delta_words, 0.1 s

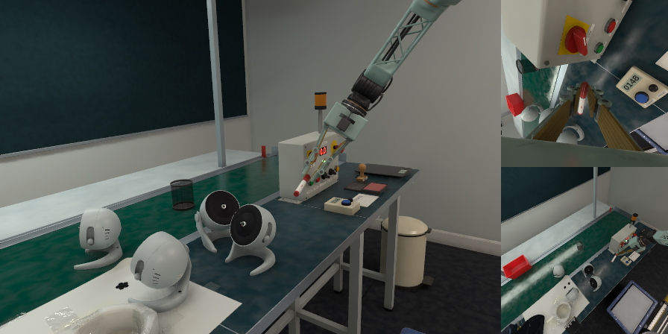R 190 307 1134, -57 82 -5, 80 54 -27, 19. Base. Camera 441, -1 24 97, 100 5 0

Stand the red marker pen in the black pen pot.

R left 30 up 16 near 14 tipaway 4 ccw 5 tipright 1 close 19 B500500500
